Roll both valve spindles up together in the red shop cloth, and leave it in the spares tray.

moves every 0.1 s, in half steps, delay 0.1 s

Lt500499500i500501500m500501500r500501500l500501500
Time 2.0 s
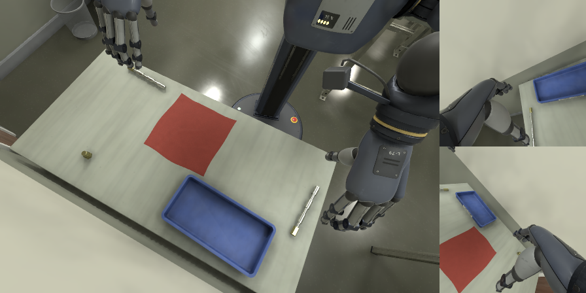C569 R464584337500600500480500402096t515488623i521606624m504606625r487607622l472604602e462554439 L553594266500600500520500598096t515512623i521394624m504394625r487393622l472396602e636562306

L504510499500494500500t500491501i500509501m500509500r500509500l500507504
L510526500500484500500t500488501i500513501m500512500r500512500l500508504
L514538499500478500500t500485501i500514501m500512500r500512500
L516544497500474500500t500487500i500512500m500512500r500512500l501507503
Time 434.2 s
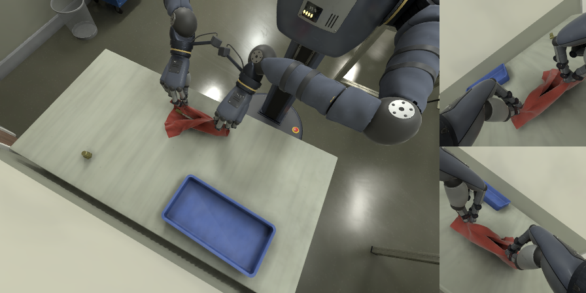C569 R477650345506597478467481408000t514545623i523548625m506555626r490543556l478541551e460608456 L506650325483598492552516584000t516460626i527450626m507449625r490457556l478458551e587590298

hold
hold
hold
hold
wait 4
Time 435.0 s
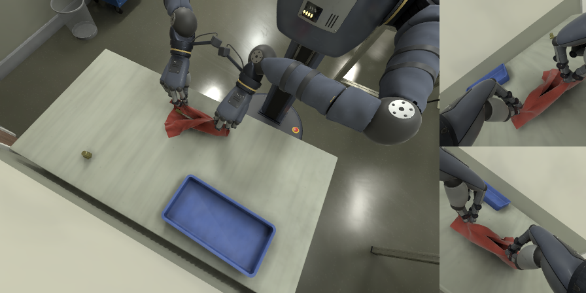C569 R477650345506597478467481408000t514545623i523548625m506555626r490543556l478541551e460608456 L506650325483598492552516584000t516460626i527450626m507449625r490457556l478458551e587590298

hold
hold
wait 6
R500500502497500503500
R500500502491500506500 L500500500498500500500
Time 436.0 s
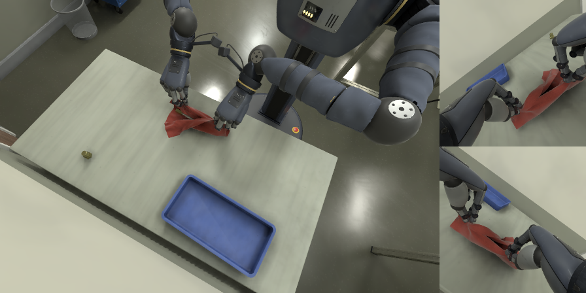C569 R477650345505597477467480408000t514545623i523548625m506555626r490543556l478541551e460608456 L506650325483598492552516584000t516460626i527450626m507449625r490457556l478458551e587590298

R500498502489500507500
R502498502487500507500 L500500500498500502500
R500500502487500507500 L500500498498500502500
R500500502489500507500 L500502498498500502500
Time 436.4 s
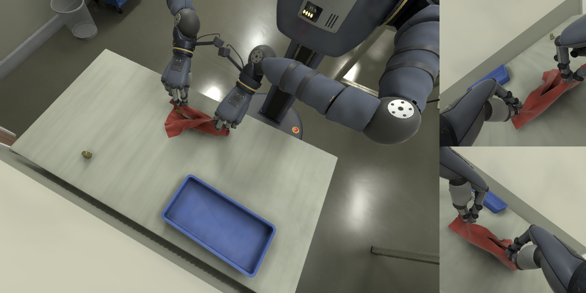C569 R477650345500595468468470410000t514545623i523548625m506555626r490543556l478541551e461607460 L506650325482598490552518584000t516460626i527450626m507449625r490457556l478458551e587590298

R500500500489500505500 L500500500496500501500
R500502498489500505500
R500504498491500506500 L500500500498500502500
R499506496491500506500 L500502498498500502500
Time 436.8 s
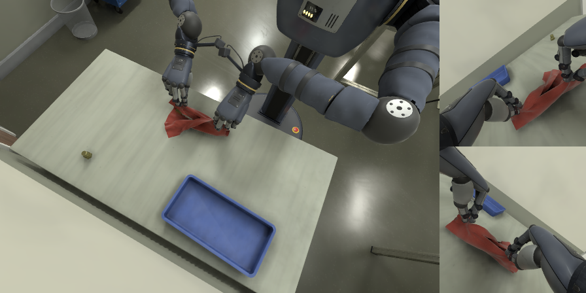C569 R476650344496592461470462413000t514545623i523548625m506555626r490543556l478541551e462608462 L505650325481597489551520583000t516460626i527450626m507449625r490457556l478458551e587590298

R498514492 L502502498498500500500
R496520491 L500500500496500501500
R496516491502500500500 L500500500
R496510491505500497500
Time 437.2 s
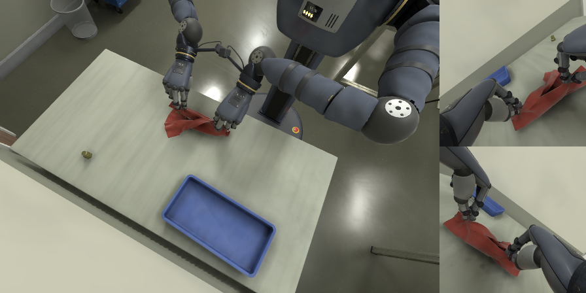C569 R475653343495591459470460413000t514545623i523548625m506555626r490543556l478541551e463611461 L505650325480597487551522583000t516460626i527450626m507449625r490457556l478458551e586590298

R496506493511500493500 L502502500498500502500
R497504497513500493500
R498504498509500496500 L500502498
L498500498
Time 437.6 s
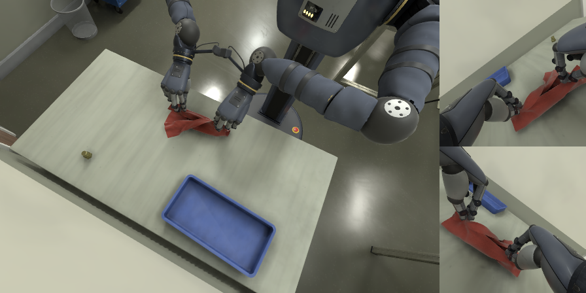C569 R475654342499594466469467411000t514545623i523548625m506556626r490543556l478541551e462611458 L506651325479597486551523583000t516460626i527450626m507449625r490457556l478458551e586591298

hold
hold
hold
hold
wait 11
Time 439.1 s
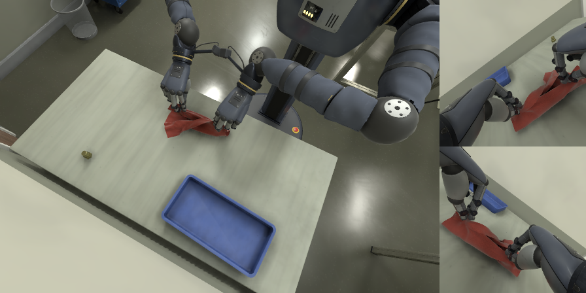C569 R475654342499594466469468411000t514545623i523548625m506556626r490543556l478541551e462611458 L506650325479597486551523583000t516460626i527450626m507449625r490457556l478458551e586591298

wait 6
R500502502
hold
R501502504
R503502505
R503502505
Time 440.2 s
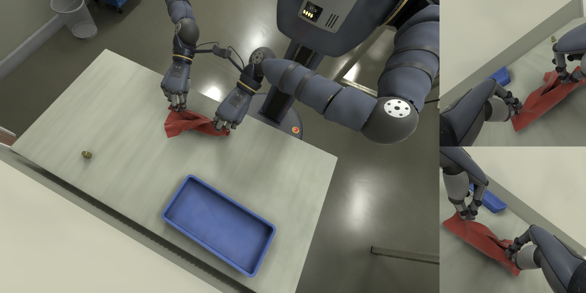C569 R475654342499594466469468411000t514545623i523548625m506556626r490543556l478541551e462611458 L505651324479597486551523583000t516460626i527450626m507449625r490457556l478458551e586591298

R503502505
R503502505
R501502506
R501502506
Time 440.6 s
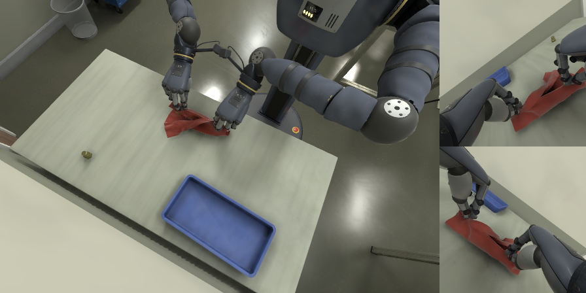C569 R476654344499594466469468411000t514545623i523548625m506556626r490543556l478541551e462610459 L505650324479597486551523583000t516460626i527450626m507449625r490457556l478458551e586591298

R503502503
hold
hold
hold
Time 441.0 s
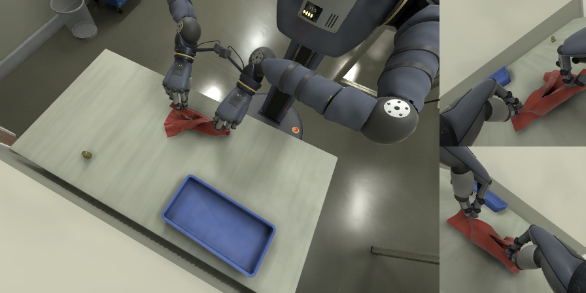C569 R476655344499594466469468411000t514545623i523548625m506556626r490543556l478541551e462610460 L505650324479597486551523583000t516460626i527450626m507449625r490457556l478458551e586591298

hold
hold
hold
hold
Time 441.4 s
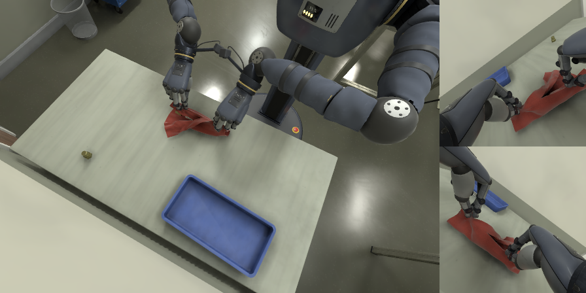C569 R476655344499594466469468411000t514545623i523548625m506556626r490543556l478541551e462610460 L505651324479597486551523583000t516460626i527450626m507449625r490457556l478458551e586591298

hold
hold
hold
hold
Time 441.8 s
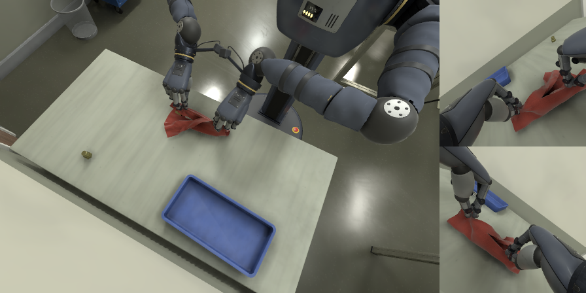C569 R476655344499594466469468411000t514545623i523548625m506556626r490543556l478541551e462610460 L505651324479597486551523583000t516460626i527450626m507449625r490457556l478458551e586591298

hold
hold
hold
hold
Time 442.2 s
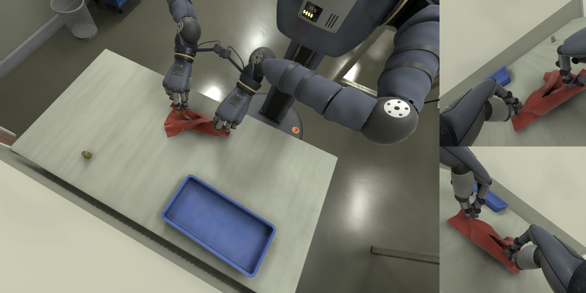C569 R476655344499594466469468411000t514545623i523548625m506556626r490543556l478541551e462610460 L505651324479597486551523583000t516460626i527450626m507449625r490457556l478458551e586591298

hold
hold
hold
hold
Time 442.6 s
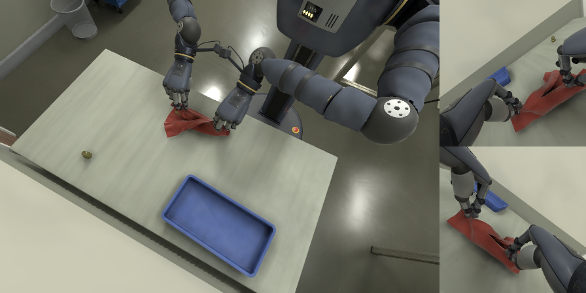C569 R476655344499594466469468411000t514545623i523548625m506556626r490543556l478541551e462610460 L505651324479597486551523583000t516460626i527450626m507449625r490457556l478458551e586591298

hold
hold
hold
hold
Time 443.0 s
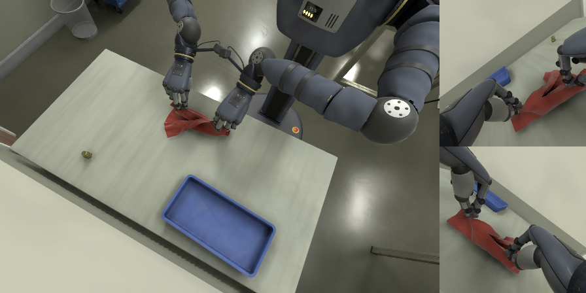C569 R476655344499594466469468411000t514545623i523548625m506556626r490543556l478541551e462610460 L505651324479597486551523583000t516460626i527450626m507449625r490457556l478458551e586591298

hold
hold
hold
hold
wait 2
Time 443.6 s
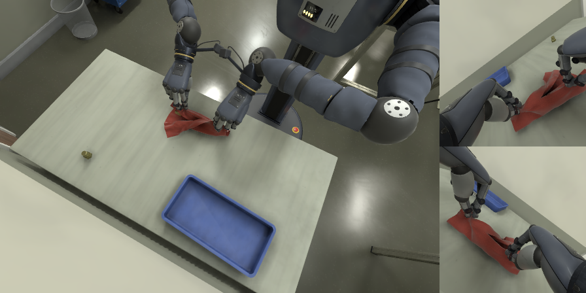C569 R476655344499594466469468411000t514545623i523548625m506556626r490543556l478541551e462610460 L505651324479597486551523583000t516460626i527450626m507449625r490457556l478458551e586591298

hold
hold
hold
hold
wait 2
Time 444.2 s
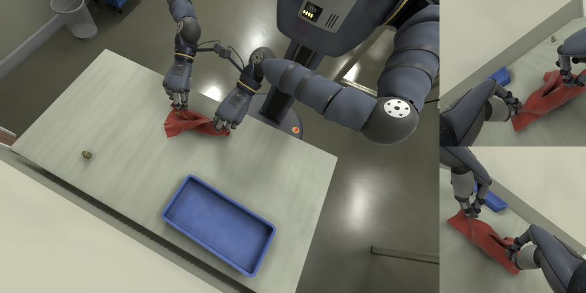C569 R476655344499594466469468411000t514545623i523548625m506556626r490543556l478541551e462610460 L505651324479597486551523583000t516460626i527450626m507449625r490457556l478458551e586591298

hold
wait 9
R500502502
hold
R502504502
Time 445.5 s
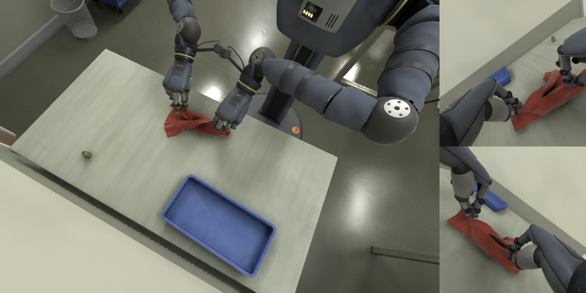C569 R476655345499594466469468411000t514545623i523548625m506556626r490543556l478541551e462610460 L505651324479597486551523583000t516460626i527450626m507449625r490457556l478458551e586591298

R502504502
R502504502
R500504500
R500506500
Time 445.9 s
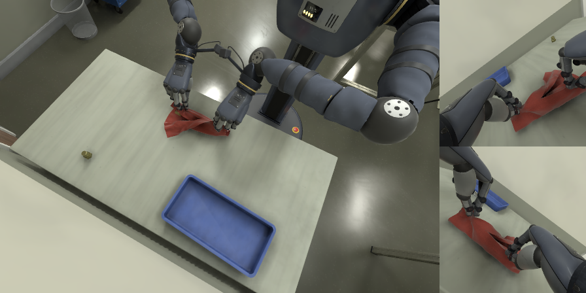C569 R477656345499594466469468411000t514545623i523548625m506556626r490543556l478541551e462610460 L505651324479597486551523583000t516460626i527450626m507449625r490457556l478458551e586591298

R500506500
hold
hold
hold
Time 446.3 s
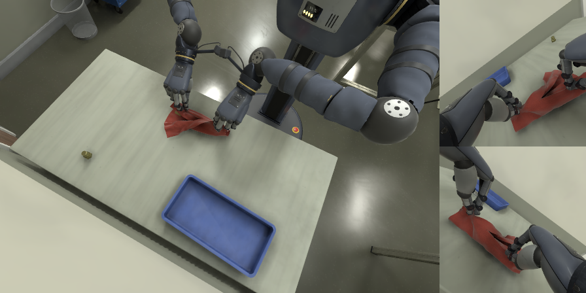C569 R476657345499594466469468411000t514545623i523548625m506556626r490543556l478541551e463611460 L505651324479597486551523583000t516460626i527450626m507449625r490457556l478458551e586591298

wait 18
R500500498502500498500 L499502496
R497500497 L496504491
R497500497504500499500 L495508489502500498500
R499500496504500499500 L496510491
R499500496503500497500 L494510491502500500500
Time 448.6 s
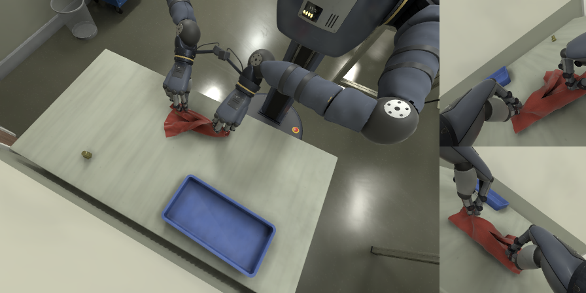C569 R476657344500595468468470410000t514545623i523548625m506556626r490543556l478541551e462611459 L505652323480597487551522583000t516460626i527450626m507449625r490457556l478458551e587591298

R499500494505500497500 L496510493504500499500
R499498494505500497500 L496510493
R499500496503500497500 L496510493503500497500
R497500497503500497500 L497510495505500497500
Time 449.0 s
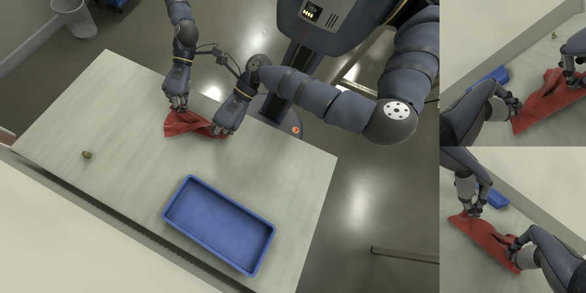C569 R476657343502596472468474409000t514545623i523548625m506556626r490543556l478541551e462611457 L504654321481597488551520583000t516460626i527450626m507449625r490457556l478458551e587592298

R497500497506500499500 L499508496505500497500
R497500497504500499500 L499506496506500499500
R499500496502500498500 L500506498504500499500
R500500498502500500500
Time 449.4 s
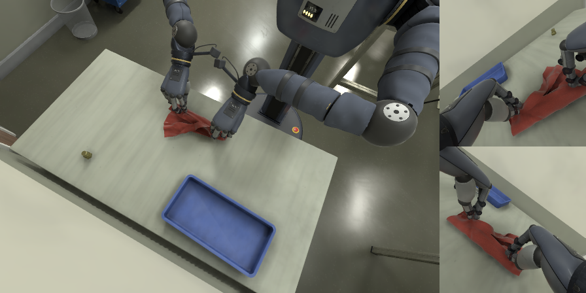C569 R475657343504597474467477408000t514545623i523548625m506556626r490543556l478541551e461612455 L503656320483598493552515584000t516460626i527450626m507448625r490457556l478458551e588593298

hold
L500500500
hold
hold
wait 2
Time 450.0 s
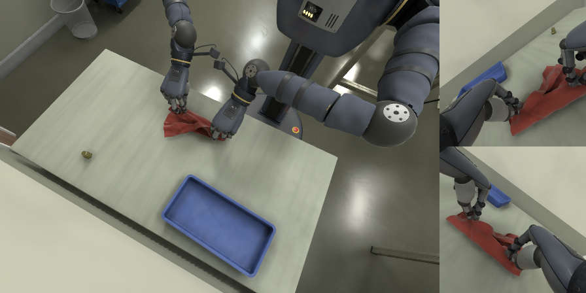C569 R475657342504597475467478408000t514545623i523548625m506556626r490543556l478541551e461612455 L503656320483598493552515584000t516460626i527450626m507448625r490457556l478458551e588593298

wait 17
Rt503515493i498491496m499489494 L500498500t502475490i494511495m499509495
R502496500t502505497i500499499m499496497r500499502l501500501 L500496500t501487494i496503498m499502497r500502502l501501502
R500490500t501491501i501510501m500505499r500499505l501499503 L498492500t500503498i498491501m499492500r500502506l500501503
R500484498t501484502i500515501m500509500r500498505l500498505e495488497 L498490500t500512499i499487500m500488500l501502507
R499482496t501482502i501513501m500509500l500499504 L500486498t500514500i500484501m500488501r500501504l500501504
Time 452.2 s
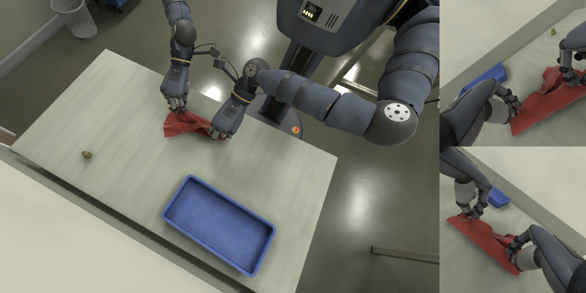C569 R475655342504597475467478408005t515538624i524556625m506560625r490542560l478540554e461611455 L503655320483598493552515584005t515462624i524443626m506441625r490459561l479460555e588592298

R499482494t500490501i500508500r500500502 L502484498t500510500i499492499r500500502
R496482493t500497500m500501500r500500502l501500502 L501484496t500503500i499498499m500498500r500500502l500500502
R493482489502500498500r500500502 L499484494502502500500r500500502
R490484482505498497500r500500502l500500502 L496484493504502499500m500501500r500500502
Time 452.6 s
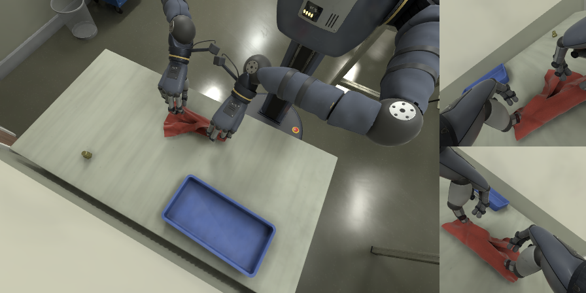C569 R474651341504597475467478408021t515528624i524564625m506565625r490541563l479540558e460610453 L503651320483598493552515584022t515472624i524435625m506435625r490459564l479461558e588590297

R486488474509498496500r500500502 L496486491506504499500r500500502l500500501
R483490469511498493500l500500501 L497488488508506498500
R482490465513498493500r500499501 L497488486508506498500
R482492465513496493500r500499501 L495488487508506498500
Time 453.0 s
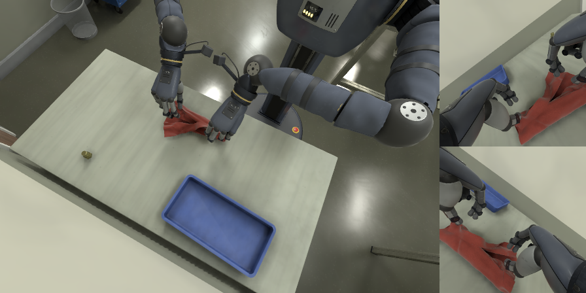C569 R471649334509598484468487406021t515528624i524564625m506565625r490541565l478540559e458612444 L502649318484599499555510583021t515472624i524435625m506435625r490459566l478461559e591588295

R485496469511496495500l501499501 L495490489508506500500
R490498482
R497500495502500500500 L500498498502502500500
hold
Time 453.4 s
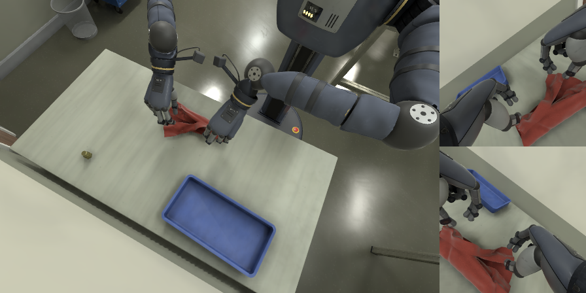C569 R469648330512599489470493405021t515528624i524564625m506565625r490540566l479539560e458614438 L501647316484599503558506581021t515472624i524435625m506435625r490459566l478461559e593587295

hold
R499506494500496500500 L505502505502498500500
R497514486502492500500 L510506510
R496520482502490500500 L513508513504498499500
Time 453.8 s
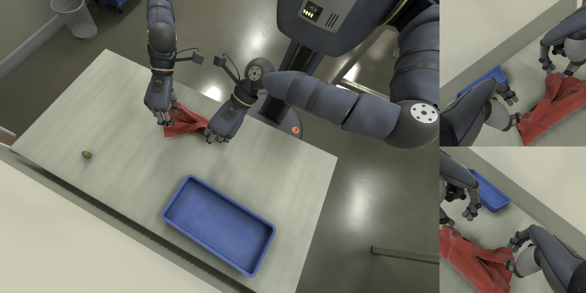C569 R468650329512599490472494404021t515528624i524564625m506565625r490540566l479539560e458614436 L502648317485599504558505582021t515472624i524435625m506435625r490459566l478461559e593588294

R494520483502490500500 L513510513503496497500
R495522485502490498500 L511510512503496497500
R497522486500492498500 L511510512503498497500
R500522490500494500500 L508510507
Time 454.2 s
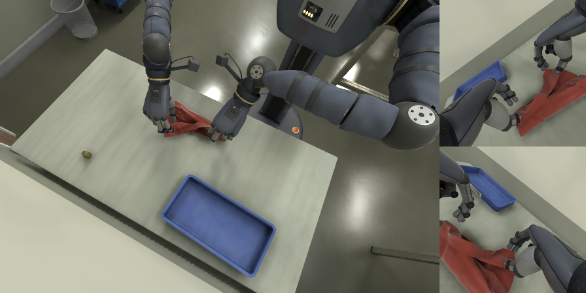C569 R467655325514599492479495402021t515528624i524564625m506565625r490540566l479539560e459616433 L505650320486599507556502583021t515472624i524435625m506435625r490459566l478461559e593589294

R500520492502496500500 L503512503504500499500
R499518496502496500500 L500512502
R502516498 L500512500
R502514498 L500510500
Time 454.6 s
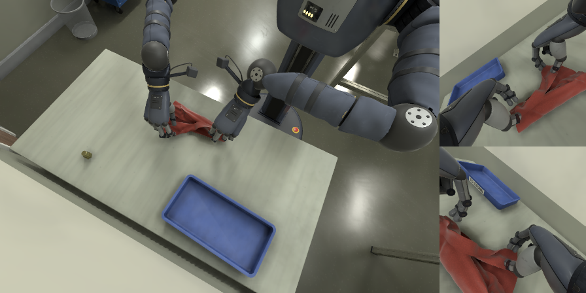C569 R467659324514599493482496402021t515528624i524564625m506565625r490540566l479539560e459618431 L505653321487599508556500583021t515472624i524435625m506435625r490459566l478461559e593591294

R500512498500498500500 L500510500502500500500
R500510500 L500510500
R500510502 L500510500
hold
